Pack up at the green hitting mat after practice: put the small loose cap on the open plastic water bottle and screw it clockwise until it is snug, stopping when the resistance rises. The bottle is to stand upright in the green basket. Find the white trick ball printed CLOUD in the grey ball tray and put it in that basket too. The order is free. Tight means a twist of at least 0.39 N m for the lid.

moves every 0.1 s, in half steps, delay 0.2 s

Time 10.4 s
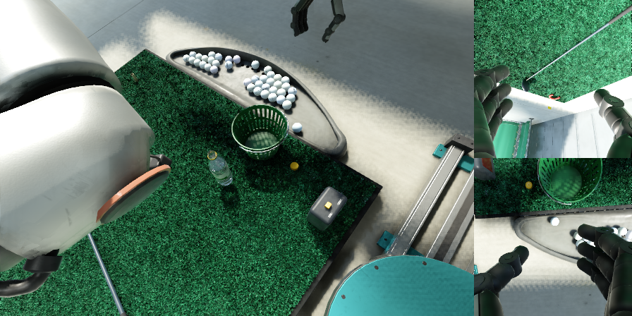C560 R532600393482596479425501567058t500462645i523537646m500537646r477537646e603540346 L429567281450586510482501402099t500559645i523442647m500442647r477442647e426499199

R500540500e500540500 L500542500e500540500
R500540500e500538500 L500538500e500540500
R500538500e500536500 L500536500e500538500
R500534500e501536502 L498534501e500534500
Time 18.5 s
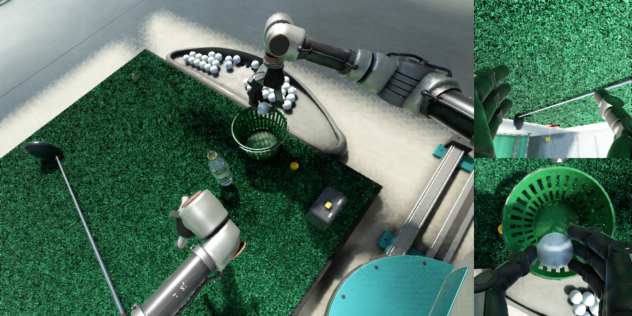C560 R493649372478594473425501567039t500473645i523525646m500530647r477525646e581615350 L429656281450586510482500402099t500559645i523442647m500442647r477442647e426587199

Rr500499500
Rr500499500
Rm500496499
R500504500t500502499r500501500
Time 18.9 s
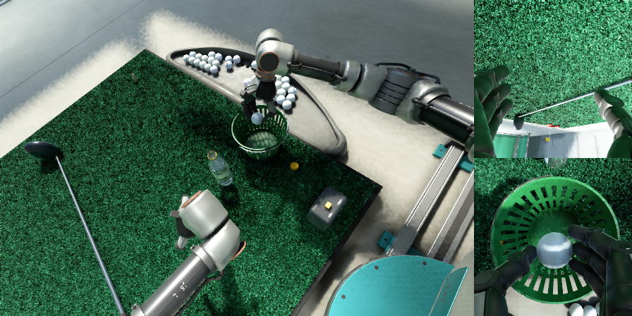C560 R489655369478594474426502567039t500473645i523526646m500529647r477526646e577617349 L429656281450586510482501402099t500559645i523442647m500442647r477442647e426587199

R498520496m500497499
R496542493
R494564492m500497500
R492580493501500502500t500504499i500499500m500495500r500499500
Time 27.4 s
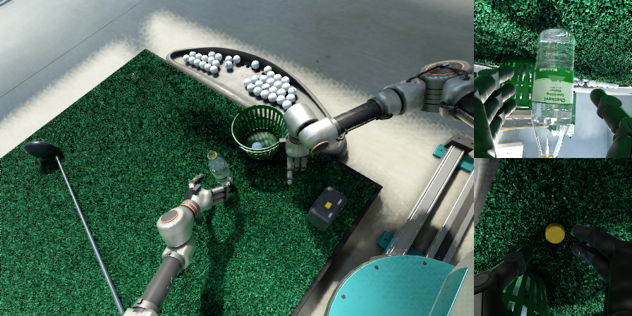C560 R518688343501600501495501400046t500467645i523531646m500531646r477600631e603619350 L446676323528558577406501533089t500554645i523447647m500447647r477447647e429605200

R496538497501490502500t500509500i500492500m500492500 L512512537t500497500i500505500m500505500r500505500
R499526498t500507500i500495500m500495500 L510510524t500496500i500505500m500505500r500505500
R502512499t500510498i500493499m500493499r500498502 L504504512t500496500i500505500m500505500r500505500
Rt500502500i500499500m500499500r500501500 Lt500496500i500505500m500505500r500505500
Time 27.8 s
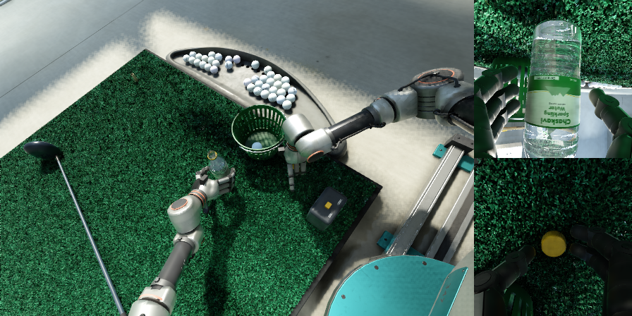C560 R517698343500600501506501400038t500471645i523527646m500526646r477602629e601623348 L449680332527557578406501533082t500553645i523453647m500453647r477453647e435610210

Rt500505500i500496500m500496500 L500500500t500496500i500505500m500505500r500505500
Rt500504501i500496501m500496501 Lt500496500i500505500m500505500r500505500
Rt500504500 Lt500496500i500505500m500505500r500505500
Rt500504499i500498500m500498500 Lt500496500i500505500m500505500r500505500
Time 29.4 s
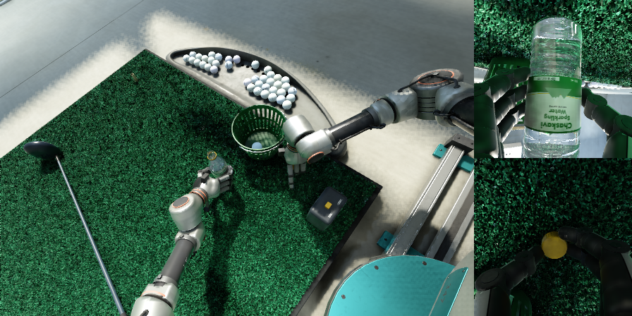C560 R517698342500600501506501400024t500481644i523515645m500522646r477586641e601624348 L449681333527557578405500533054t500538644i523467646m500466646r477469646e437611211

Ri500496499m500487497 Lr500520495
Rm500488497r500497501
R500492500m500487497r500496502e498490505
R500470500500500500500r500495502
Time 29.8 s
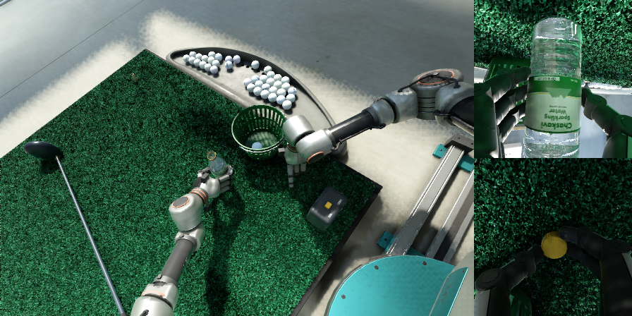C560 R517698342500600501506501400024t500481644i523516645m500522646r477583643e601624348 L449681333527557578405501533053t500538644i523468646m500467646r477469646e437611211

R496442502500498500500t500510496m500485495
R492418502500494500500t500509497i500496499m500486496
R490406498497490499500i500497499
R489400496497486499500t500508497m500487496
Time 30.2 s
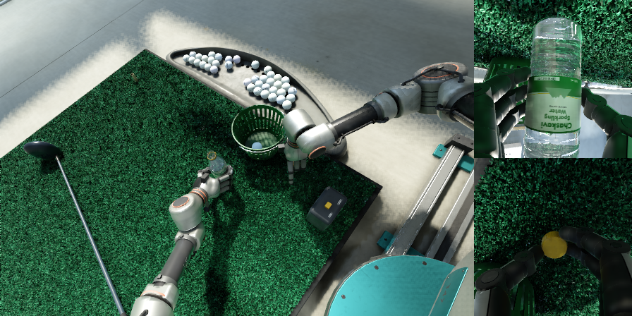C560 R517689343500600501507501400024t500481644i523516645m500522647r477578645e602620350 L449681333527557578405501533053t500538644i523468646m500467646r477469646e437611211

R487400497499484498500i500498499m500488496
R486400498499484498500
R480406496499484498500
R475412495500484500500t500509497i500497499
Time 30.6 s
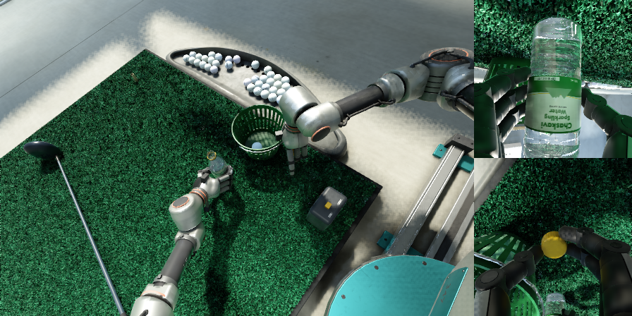C560 R514668342500600501518501402024t500480644i523516645m500522647r477577645e600612353 L449681333527557578405501533053t500538644i523468646m500467646r477469646e437611211

R466422495500484500500t500510497m500487496
R457434494499484498500i500496499
R446444495499484498500t500508497i500498499m500488496e440472501
R437454494500484500500t500506498i500499500m500490497e433456500
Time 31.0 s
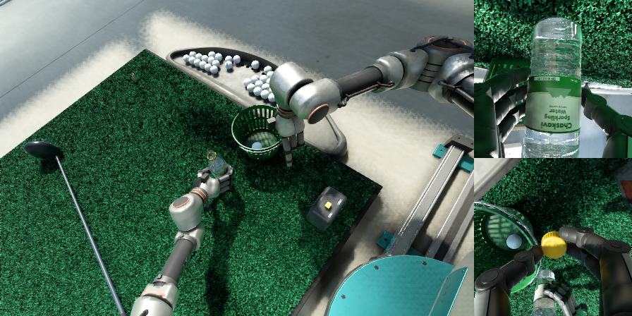C560 R508649341499600501530501405024t500480644i523516645m500522647r477577645e593605355 L449681333527557578405501533053t500538644i523468646m500467646r477469646e437611211

R428466494500484500500i500500501e428458495
R419474493500486500500i500499500e420474486
R413484492500486500500e416484479
R408490490501484502500
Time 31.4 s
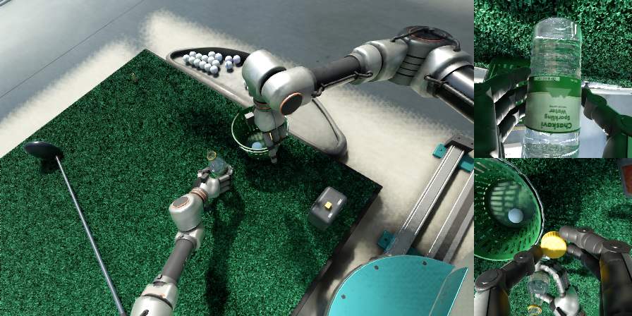C560 R493640340500600500541500409025t500480644i523516646m500522647r477577645e579597355 L449681333527557578405501533053t500538644i523468646m500467646r477469646e437611211

R403496488501484502500t500508498i500498499m500489497
R398498488501484502500t500509497m500488496
R398498488501484502500i500497499
R401498489501484502500i500498499
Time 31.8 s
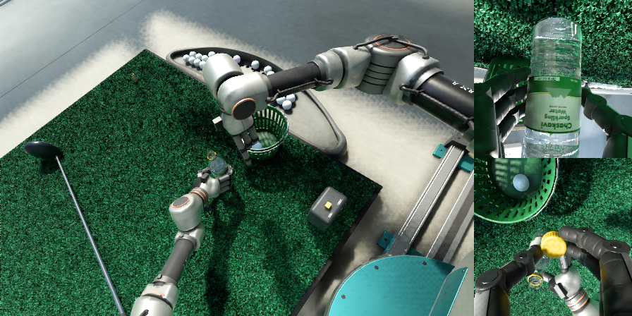C560 R472638337501600500552499414025t500479645i523516645m500522647r477577645e559594349 L449681333527557578405501533053t500538644i523468646m500467646r477469646e437611211

R412500490503486501500
R431502492504490503500
R457502494502494504500
R481502498
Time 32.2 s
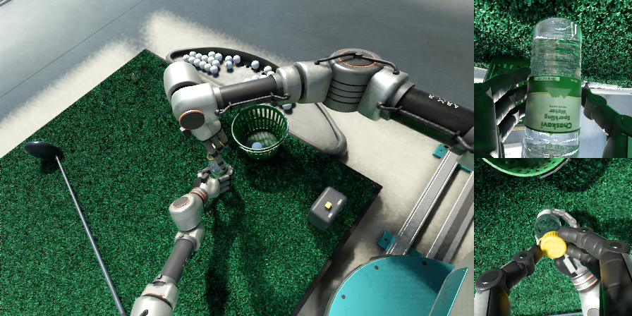C560 R452637335501600500561499421025t500479645i523516645m500522646r477577645e539591336 L449681333527557578405501533053t500538644i523468646m500467646r477469646e437611211

hold
Rt500506498i500500501m500490497
hold
R497512499501492502500i500499500
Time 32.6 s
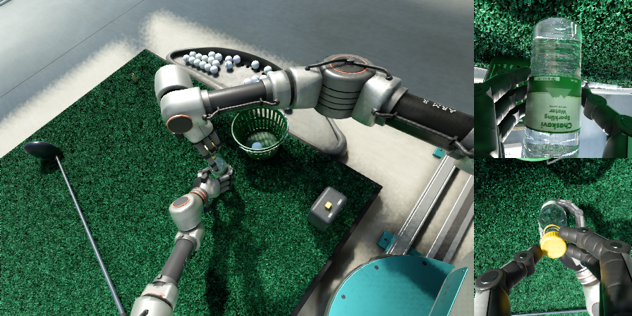C560 R448637334500600500562500422025t500479645i523516645m500522646r477577645e534590332 L449681333527557578405501533053t500538644i523468646m500467646r477469646e437611211

R493530495501478502500i500499499
R492538493502470499500
R497530495502466499500
R501522497500466500500t500508498i500498500
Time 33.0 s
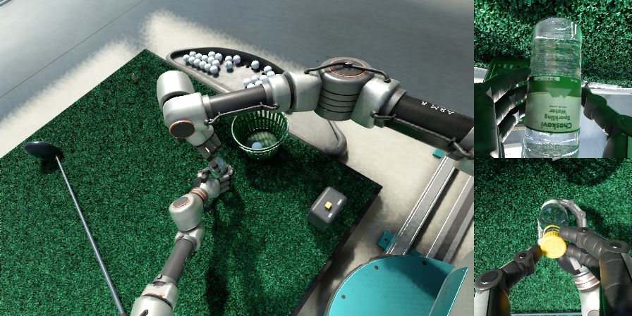C560 R447642334499600501570501429025t500479645i523516645m500522646r477577645e534591332 L449681333527557578405501533053t500538644i523468646m500467646r477469646e437611211

R503516501500466500500t500510497i500497499m500488496
R503512501500474500500t500511497i500496499m500487496
R500512500
R498510501500522500500t500508498i500498500m500489497
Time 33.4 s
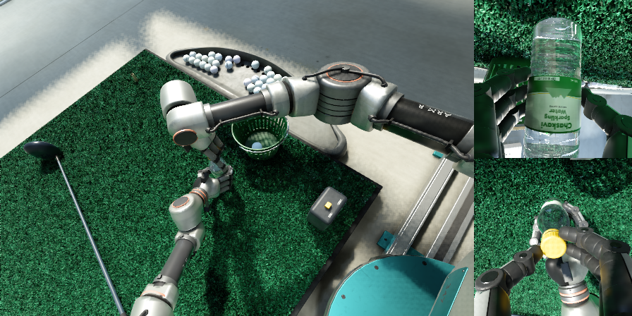C560 R447646333499600501585501447025t500479645i523516645m500522646r477577645e533594331 L449681333527557578405501533053t500538644i523468646m500467646r477469646e437611211

R499506503500566500500t500506498i500501500m500491498e499504498
R497506504500594500500i500501500
R498506505498604501500
R498506505498606501500i500499500m500489497e499506498
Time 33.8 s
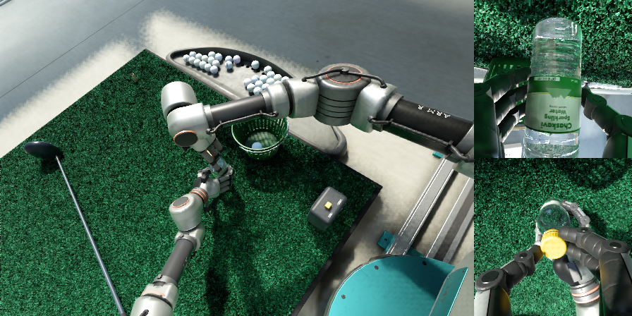C560 R447647334499600501568501426025t500479645i523516645m500522647r477577645e533595331 L449681333527557578405500533053t500538644i523468646m500467646r477469646e437611211

R501506506500606500500t500507498i500498500
R500504504500606500500t500508498m500488497
R503504505500606500500
R503504505500606500500
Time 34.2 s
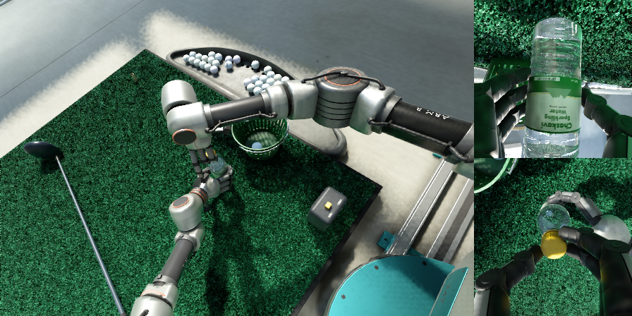C560 R447647335500600501496501400024t500480645i523516645m500522646r477577645e533596330 L449681333527557578405500533053t500538644i523468646m500467646r477469646e437611211

R503504505500606500500t500507498i500499499m500491497 L500502500500500500500
R504506503500606500500t500505499i500500499m500492498e502510499
R504504503500606500500t500504499i500501500m500493498r500501500
R505504502500606500500m500491498r500502499
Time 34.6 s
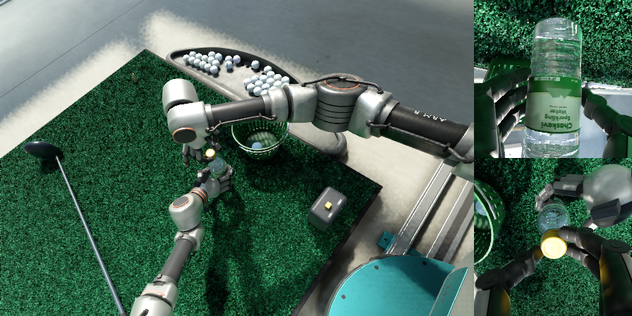C560 R448647336501600501426501433024t500480645i523516645m500522647r477577645e533599330 L449681333527557577405500533053t500538644i523468646m500467646r477470646e437611211

R507504501498606501500t500506498i500499500m500491497r500501500
R507502501498606501500
R506502499500606500500m500490497r500499500e502514499
R505502497500606500500
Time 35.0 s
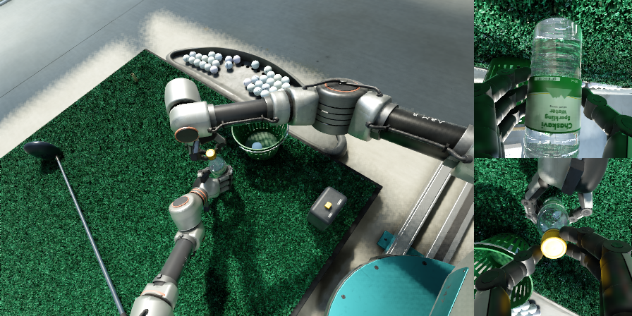C560 R450647335500600500400500506025t500479645i523516645m500521646r477579645e534602330 L449681333527557577406500533053t500538644i523468646m500467646r477470646e437611212

R505502497500604500500t500507498r500499500
R503502496500604500500
R503502496500604500500e499514494
R502502495500604500500e504500503
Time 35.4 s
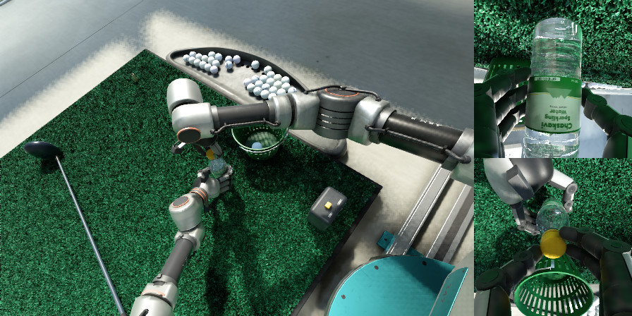C560 R451647334500600499434501576025t500479645i523516645m500521646r477578645e534606329 L449681333527557577406500533053t500538644i523468646m500467646r477470646e437611212

R502502495500604500500
R501500497500580500500t500504499m500495499
R500500500500538500500t500501500i500499500m500500501
Rt500499500i500501500m500501500
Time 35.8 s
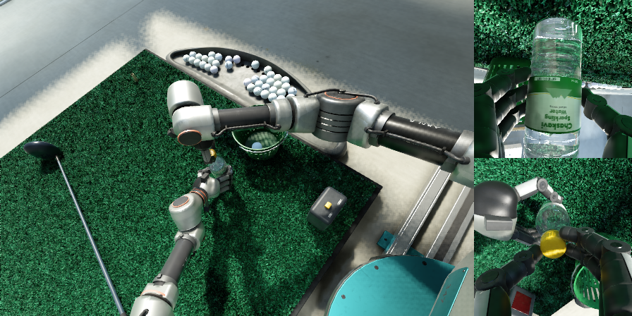C560 R450648333500600499498501600024t500479645i523516645m500521646r477578645e534608328 L449681333527557577406500533053t500538644i523468646m500467646r477470646e437611212

Rt500498500i500502500m500502500
Rt500498499i500503500m500502499
Rt500497499i500504500m500503499r500502499
Rt500494500i500507501m500504500r500511495
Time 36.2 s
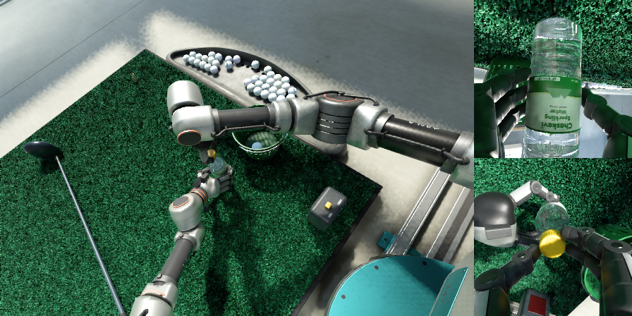C560 R450647333499600499515501599028t500476646i523517645m500523647r477578645e534609327 L449681333527557577406500533053t500538644i523468646m500467646r477470646e437611212

Rt500494500i500507501m500503500r500514492
Rt500497500r500516490
Ri500503501r500514490
Rt500501500r500511492
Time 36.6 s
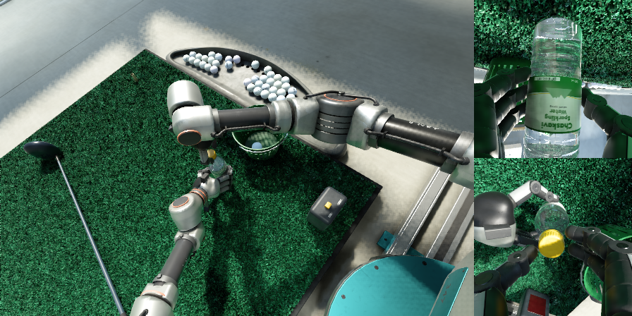C560 R450648333499600500515501599037t500472645i523524646m500526646r477588640e534609327 L449681333527557577405500533053t500538644i523468646m500467646r477470646e437611211

Ri500501500
Ri500501500r500504497
hold
hold
R499506498
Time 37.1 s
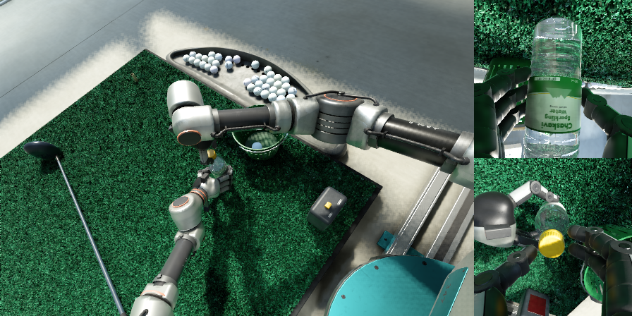C560 R450647333499600500514501599037t500472645i523526646m500526646r477602629e534609327 L449681333527557577405500533053t500538644i523468646m500467646r477470646e437611211

R498508496t500503500i500497500m500498500
R499506498t500505500i500495500m500496500
Rt500505500
Rt500505500i500495500m500496500
Rt500505500i500495500m500496500
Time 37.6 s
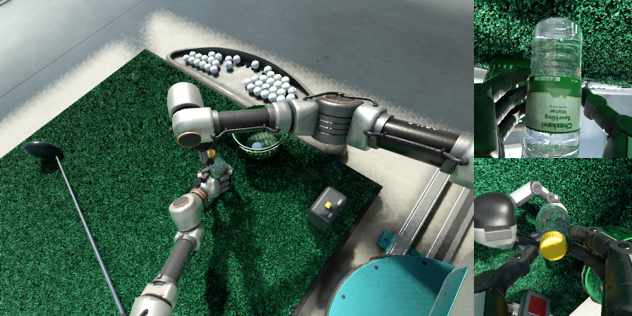C560 R450648332499600500514501599035t500473645i523525646m500526646r477603629e534609327 L449681333527557577405500533053t500538644i523468646m500467646r477470646e437611211

Rt500505500i500495500m500496500
Rt500500499i500495500m500501500
Rt500499500i500495500
Ri500495500
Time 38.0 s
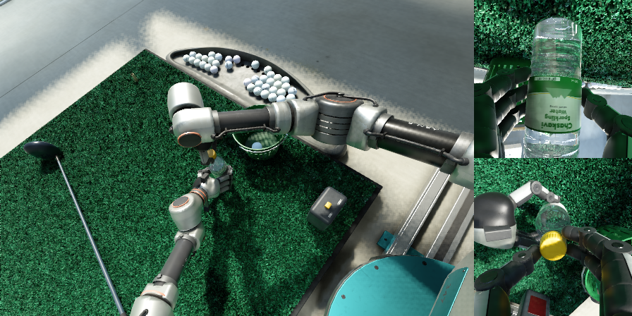C560 R450649332499600500514501599026t500478645i523518647m500522647r477602629e534609327 L449681333527557577405500533053t500538644i523468646m500467646r477470646e437611211

Rt500508498i500496499m500495499r500499501
R500500500500506500500t500519493i500489495m500486496r500496503
R499500498500534500500t500519493i500489495r500494505e500498500
R498500496500564500500t500520492i500487494m500486495r500494505e500490504
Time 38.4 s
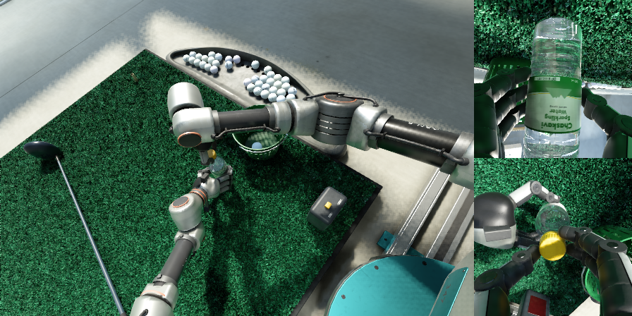C560 R450649332499600500514501599027t500477645i523515647m500522646r477602629e534609327 L449681333527557577405500533053t500538644i523468646m500467646r477470646e437611211

R498500496500578500500t500522490i500486494m500483494r500494505
R498500496498576501500t500525489i500484493m500480493r500494505e496506496
R499498498498548501500t500527486i500481491m500477491r500493505
R500498500500518500500t500530484i500479490m500475490r500494504
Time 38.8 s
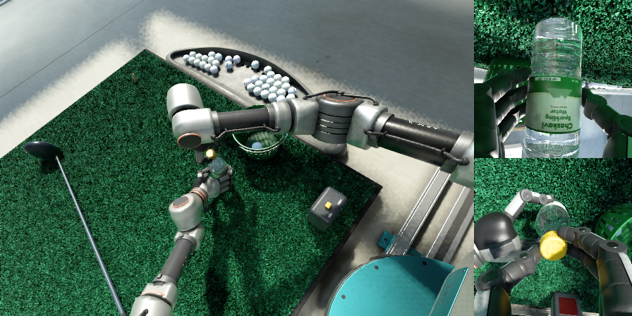C560 R449649332499600500552500585023t500480645i523514646m500521646r477596635e534609327 L449681333527557577406500533053t500538644i523468646m500467646r477470646e437610212

Rt500531483i500479490m500473489
Rr500496502
R500498500500506500500r500496502
R498498501500520500500r500496502
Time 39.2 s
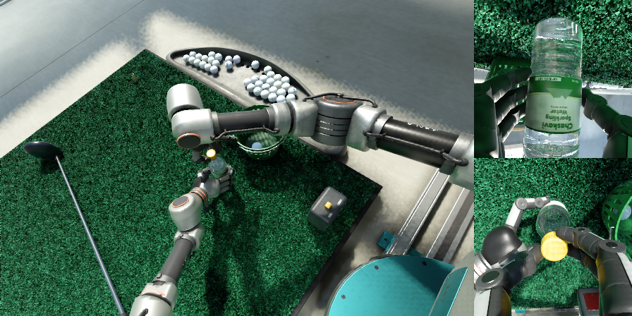C560 R449649332499600500568501573023t500481644i523512645m500521646r477589640e533609327 L449681333528557577406500534053t500538644i523468646m500467646r477470646e437610212

R497500499500532500500m500473488r500495502
R499500498500526500500
Ri500482491m500472488r500495502
hold
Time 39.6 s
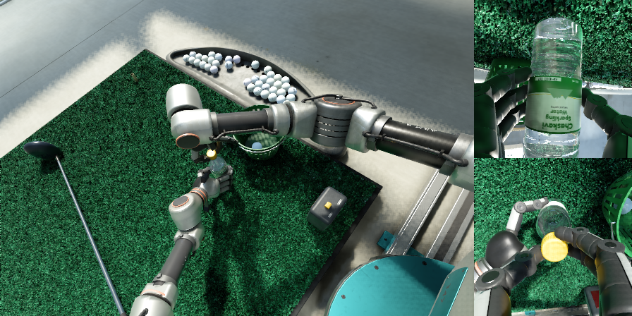C560 R449649332499600500577501564023t500481644i523511645m500522646r477584642e533610326 L450681333528557577406500534053t500538644i523469646m500467646r477470646e437610212

hold
R500498500500512500500
R500498500500522500500
hold
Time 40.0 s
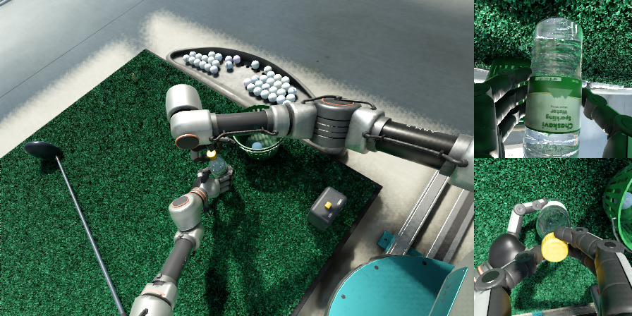C560 R449649332499600500579501561023t500481644i523510645m500522646r477579644e533610325 L450681333528557577406500534053t500538644i523469646m500467646r477470646e437610212

R500498500498508501500
hold
Ri500484492m500471487r500499501
Lt500473493i500515497m500515497r500515496
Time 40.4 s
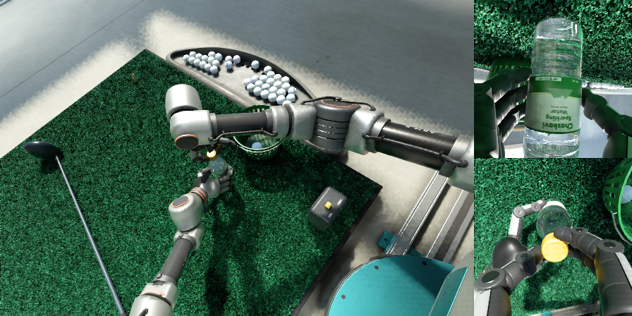C560 R449649332499600500584501554023t500481644i523510645m500522646r477579644e532611325 L450681333528557577406500534053t500538644i523469646m500467646r477470646e437610212

Lt500491499i500505500m500505500r500505499
Lt500501500i500499500m500499500r500499500
Lt500501500i500499500m500499500r500499500
Lt500501500i500498500m500499500r500499500
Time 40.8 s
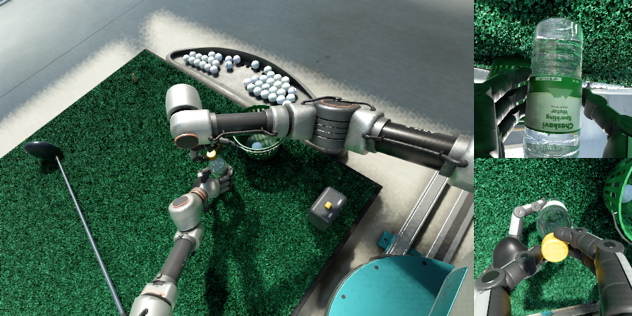C560 R449649332499600499584501554023t500481644i523510645m500522646r477578645e532611325 L450681333528557577406500534054t500538644i523468646m500467646r477469646e437610212

Lt500501500i500498500m500499500r500499500
Lt500505500i500493500m500495500r500495500
Lt500511500i500485500m500488500r500485500
Lt500516500i500480500m500482500r500480499
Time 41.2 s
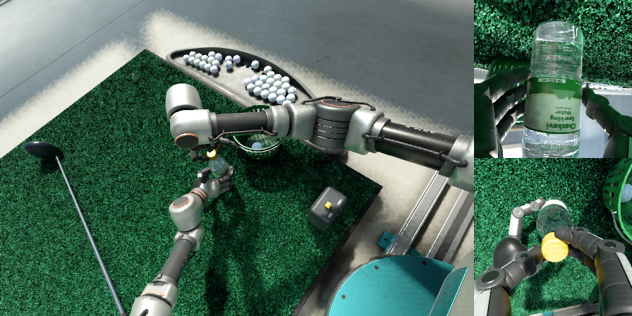C560 R449649332499600500585501553023t500481644i523511645m500522646r477578645e532611325 L449681333527557577406500533059t500541645i523466646m500464646r477465647e437611211

Rt500525488i500487494m500474489r500498500 Lt500513500i500485500m500486500r500484499
R500500500t500521491i500490496m500478491 Lt500507500i500492500r500492500
Rr500499500 Lt500502500i500498500m500498500
Rr500501500
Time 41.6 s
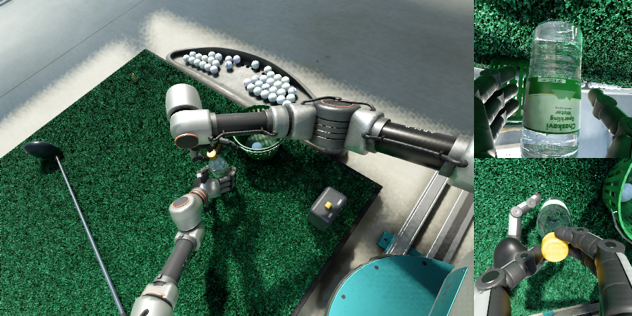C560 R449649332499600500585501553023t500481644i523511645m500522646r477578645e532611325 L449681333527557577405500533088t500554645i523448646m500448647r477448646e437611211

hold
L498498496
L495494485
R500498500 L489488470
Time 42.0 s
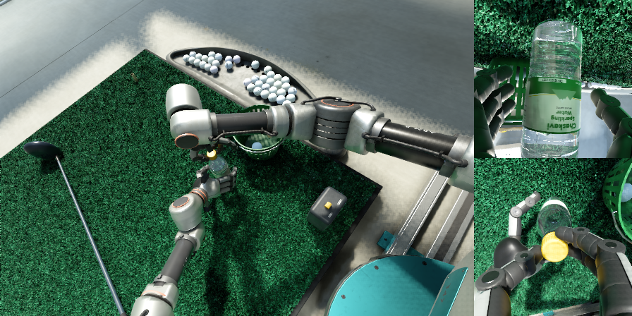C560 R449649332499600500585501553024t500481644i523512645m500522646r477577645e532611325 L449681333527557577405500533091t500555645i523446646m500446647r477445647e437611211

R500488500 L481480449499500498500
R499474498 L475474436
R499456498500502500500t500525488i500487494m500475489 L479478444
R502442499t500528486i500484493m500473488e494470505 L484486459
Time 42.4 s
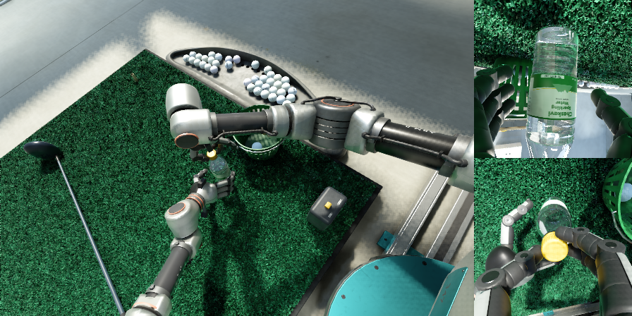C560 R449648332499600499585501553024t500481644i523512645m500522646r477577645e532610325 L447678326527557577405501532091t500555645i523446646m500446647r477445647e432608205

R504432504502502499500t500530483i500482491m500470486e497464508 L491492478
R509424509500504500500t500530484e500458513
R515416517500504500500e509438527
R520410523500504500500e523420538
